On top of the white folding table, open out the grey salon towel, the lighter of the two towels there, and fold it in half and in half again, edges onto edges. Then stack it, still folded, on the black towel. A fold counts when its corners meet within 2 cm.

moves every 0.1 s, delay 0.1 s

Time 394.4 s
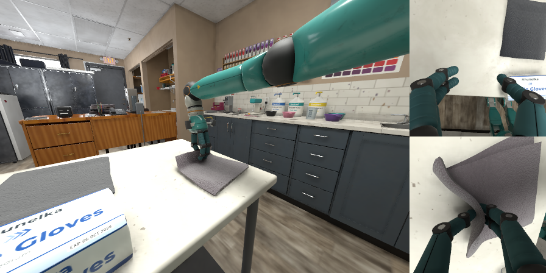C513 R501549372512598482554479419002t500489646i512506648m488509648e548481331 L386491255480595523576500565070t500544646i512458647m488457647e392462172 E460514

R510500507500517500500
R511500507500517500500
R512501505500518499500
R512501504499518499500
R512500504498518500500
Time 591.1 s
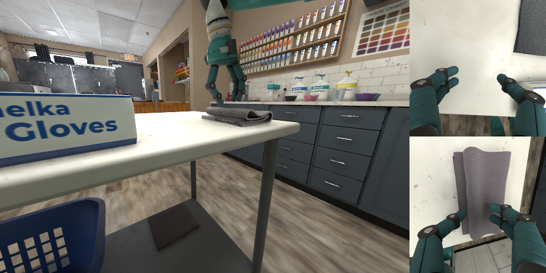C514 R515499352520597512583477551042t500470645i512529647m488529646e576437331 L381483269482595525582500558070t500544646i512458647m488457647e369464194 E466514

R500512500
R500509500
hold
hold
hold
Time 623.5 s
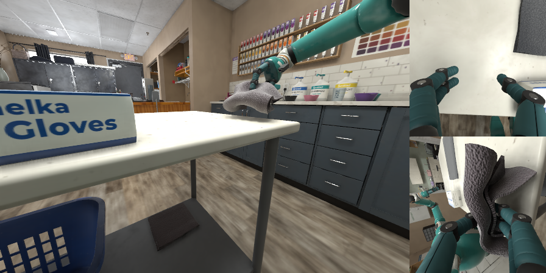C514 R537488370427554458546584527008t500502643i512528650m488527650e596450323 L381483269482595525582500558070t500544646i512458647m488457647e369464194 E466514

R495496500500502500500
hold
hold
R500500500
hold
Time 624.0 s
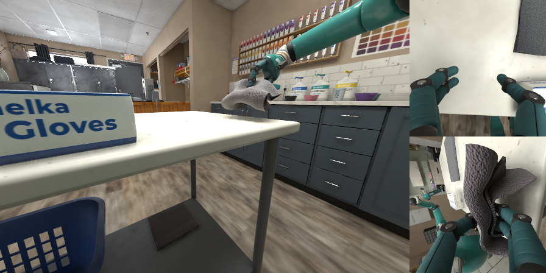C514 R536486370426554459547584526008t500502643i512528650m488527650e597449322 L381483269482595525582500558070t500544646i512458647m488457647e369464194 E466514

hold
hold
hold
hold
hold
R492498500500503499500
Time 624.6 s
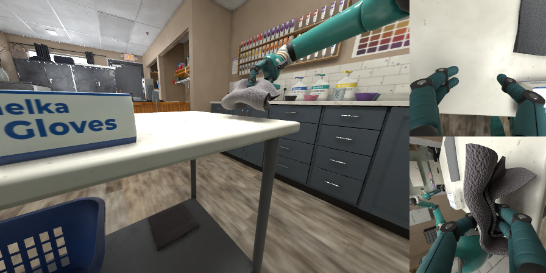C514 R536486370426554459547584526008t500502643i512528650m488527650e597449322 L381483269482595525582500558070t500544646i512458647m488457647e369464194 E466514

R483497501500508498500
R475495501501511498500
R470494502501513497500
R468494502500515497500
R467493501501515498500
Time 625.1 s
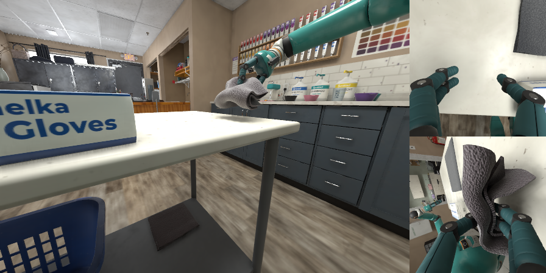C514 R525485370423557471553582520008t500502643i512528650m488527650e599448319 L381483269482595525582500558070t500544646i512458647m488457647e369464194 E466514

R468494501501515498500
R468494502500515497500
R467494501500515497500
R467495500501515497500
R467495499501515498500
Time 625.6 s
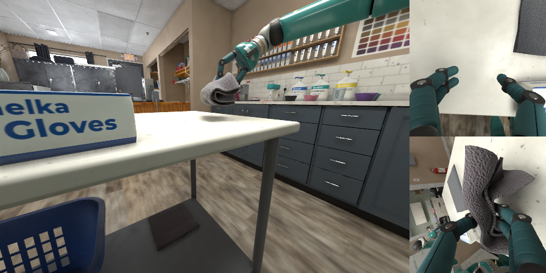C514 R507482371421561493561579504008t500503643i512528650m488527650e600447318 L381483269482595525582500558070t500544646i512458647m488457647e369464194 E466514

R467496498500514498500
R467498497499513498500
R467498496499513498500e486495510
R466498495499514498500
R466496495499514499500
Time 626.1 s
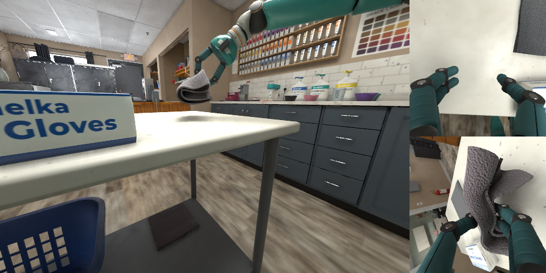C514 R490480370425565513564576488008t500503643i512528650m488528650e595446322 L381483269482595525582500558070t500544646i512458647m488457647e369464194 E466514

R467499495499514499500
R467498496499514499500
R466497496499514499500
R466497495499514498500
R466497495499514498500e463489513
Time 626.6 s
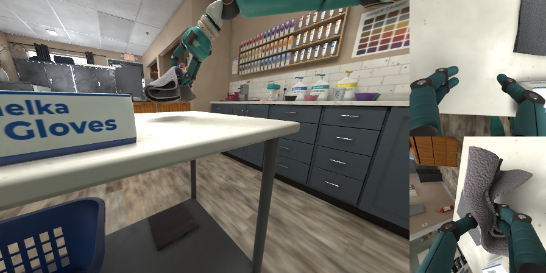C514 R471479368432567530561574472008t500503643i512528650m488528650e582443330 L381483269482595525582500558070t500544646i512458647m488457647e369464194 E466514

R467498495499513499500e461488511
R467498493499512499500
R467499491499512499500
R468499489499510499500
R469499487499507499500
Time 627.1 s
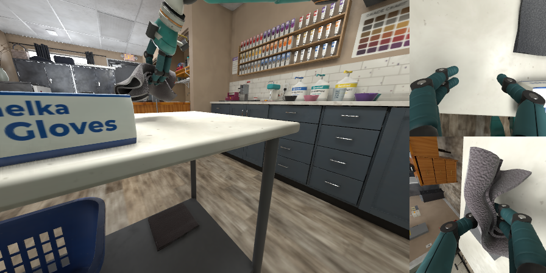C514 R453479365443570543555571457008t500503643i512528650m488528650e561438336 L381483269482595525582500558070t500544646i512458647m488457647e369464194 E466514

R470500485500506500500
R470500484500505500500e464493498
R470500485499505500500e462493496
R470500484499506500500e462495495
R470500484499506500500e462495493
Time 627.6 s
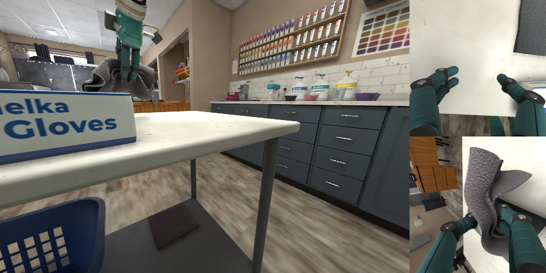C514 R437478357449571549551570450008t500503643i512528650m488528650e540434336 L381483269482595525582500558070t500544646i512458647m488457647e369464194 E466514

R470500484499505499500
R470500485499505499500
R470500485499506500500
R470500484499506500500
R471500484500505500500
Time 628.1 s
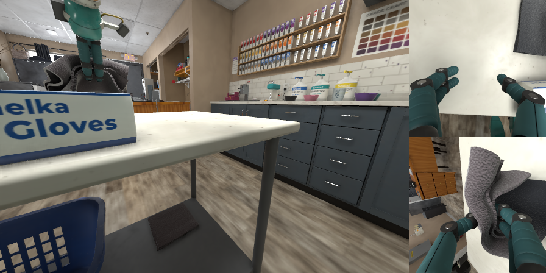C514 R421478349456572553546569444008t500503643i512528650m488528650e519433330 L381483269482595525582500558070t500544646i512458647m488457647e369464194 E466514

R475500487500504500500
R480500490499504500500
R486500493499503500500
R491500495
R495500497
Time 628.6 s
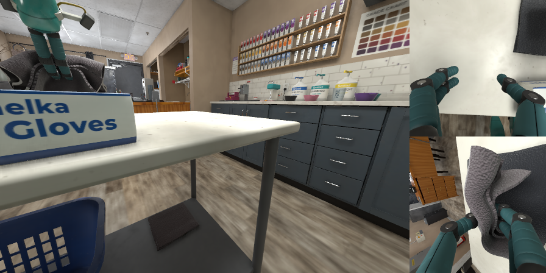C514 R408478343460573555542568440008t500503643i512528650m488528650e504434323 L381483269482595525582500558070t500544646i512458647m488457647e369464194 E466514

hold
hold
hold
hold
hold
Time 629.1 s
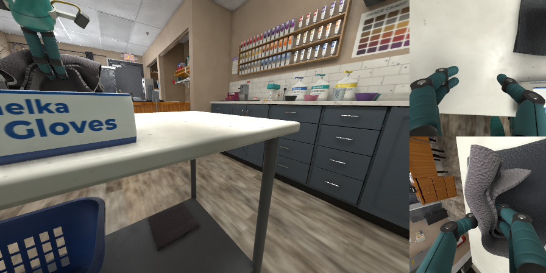C514 R407478342460573555542568440008t500503643i512528650m488528650e503434322 L381483269482595525582500558070t500544646i512458647m488457647e369464194 E466514

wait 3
R500500500500501500500
hold
R500501500e499496498 L500498500
Re500495498 L500495500e501496499
Re500495499 L500492500e501492499
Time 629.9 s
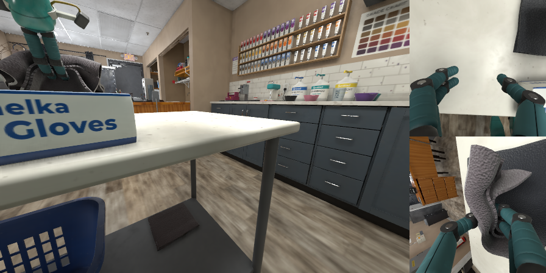C514 R407478342461573556541568440008t500503643i512528650m488528650e503433322 L381482269482595525582500558070t500544646i512458647m488457647e369464194 E466514

R500501500e499494500 L500489500e501489499
Re499492500 L500486500e501487499
Re499492499 L500485500e502485498
R500503500e499492499 L501484500500500500500e502483498
Re499489498 L501481500e502480497
